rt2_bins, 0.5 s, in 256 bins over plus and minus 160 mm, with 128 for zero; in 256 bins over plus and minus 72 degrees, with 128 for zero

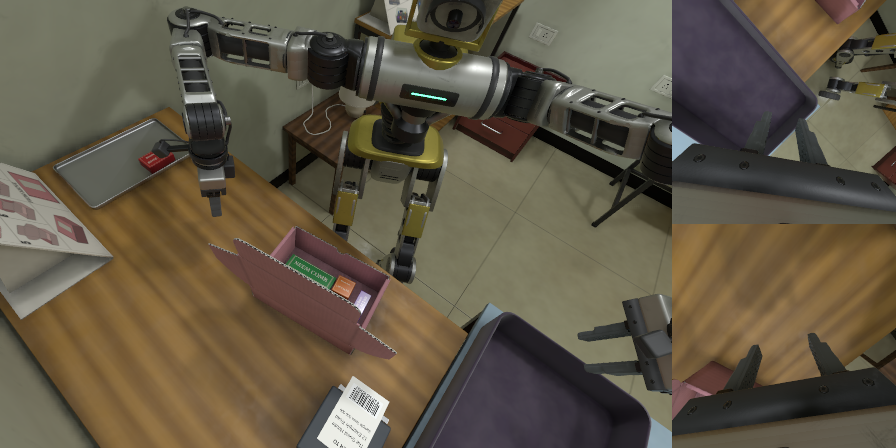R 312 -418 899, 3 -9 -100, -91 -41 1, 65. L 563 267 1025, -11 -21 -97, -99 -1 11, 35. Base. Camera 750 -150 1500, -58 1 -82, -14 98 11

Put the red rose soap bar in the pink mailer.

0 65 41 118 124 126 84 104 128 128 128 128 128 128 174 128 128 128
